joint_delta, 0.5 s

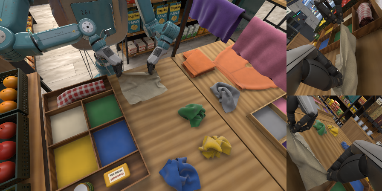R joints 78 26 -92 122 23 -77 76, 454 3 894, 16 7 -98, 89 41 17, 0, tips 12 40 125, 17 49 125, 4 49 125. L joints 21 18 -3 112 53 -89 -38, 467 179 847, 7 -11 -99, -52 84 -13, 0, tips 13 -39 124, 20 -48 125, 4 -49 126. Torso joints 276. Base. Camera 889 -86 1379, -47 26 -85, 42 91 4

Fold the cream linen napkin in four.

R488497496468495526494500t505522492i503486494m501494497 L492489507489488508486500t504480492i499514493m501506496 B500500500
